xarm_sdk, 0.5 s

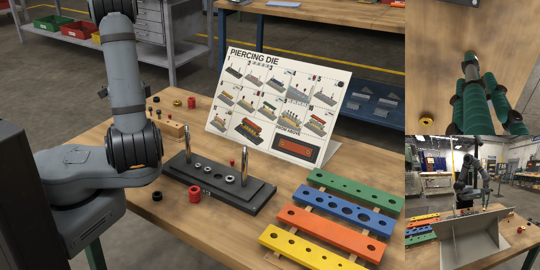R 348 92 69, 1 1 -100, -64 -77 -1, 34. Base. Camera -295 -628 686, 69 50 -53, 57 -82 -3
arm.set_servo_cartesian([348.4, 92.4, 68.8, -179.3, 0.2, -39.7])
arm.set_gripper_position(226)
base.move(0.0, 0.0, 0.0)

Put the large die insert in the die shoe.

arm.set_servo_cartesian([349.6, 89.6, 28.1, -179.3, 0.1, -39.7])
base.move(0.0, 0.1, 0.0)
